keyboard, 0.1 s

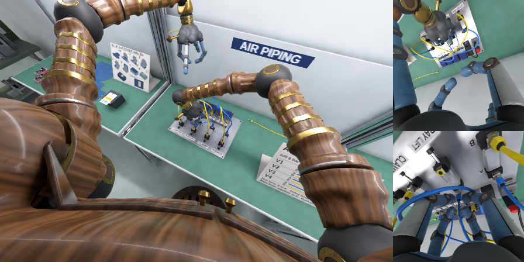R 13 762 559, 35 91 23, 21 -31 93, 31, tips 0 -26 179, 26 -1 179, 0 25 179, -25 0 179. L -17 462 714, 14 97 -21, -96 18 19, 20, tips 0 20 163, 146 0 158, 0 -20 163, -146 0 157. Base. Camera 871, 0 86 50, 100 0 0

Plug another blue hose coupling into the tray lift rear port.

R> a8 r13 s3 x1 thumb 0 1 -1 index -2 1 -1 middle -1 -4 -1 ring 2 0 -1 L> d20 r6 s8 q2 j1 x1
